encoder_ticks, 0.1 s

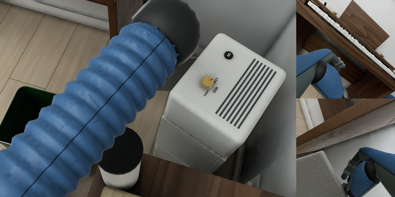R joints 96 22 23 78 20 36 -87, 838 -420 432, 23 -52 -82, 93 37 3, 16, tips 27 54 198, 37 96 200, 7 96 200, -22 97 194. L joints 105 22 2 122 -44 80 61, 600 179 613, 36 -87 -33, -92 -39 5, 154, tips 26 17 196, 37 -167 198, 7 -168 200, -22 -169 194. Torso joints 20. Camera 131 -488 1441, 42 7 -90, 29 -96 6
3137,2302,2310,2938,2275,2457,1054,16,27,54,198,37,96,200,7,96,200,-22,97,194,3248,2299,2070,3439,1545,2960,2747,154,26,17,196,37,-167,198,7,-168,200,-22,-169,194,20

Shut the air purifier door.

3146,2255,2283,3022,2379,2614,1069,16,27,54,198,37,95,200,7,96,199,-22,97,194,3248,2299,2070,3439,1545,2960,2747,154,26,17,196,37,-167,199,7,-168,200,-22,-169,194,20
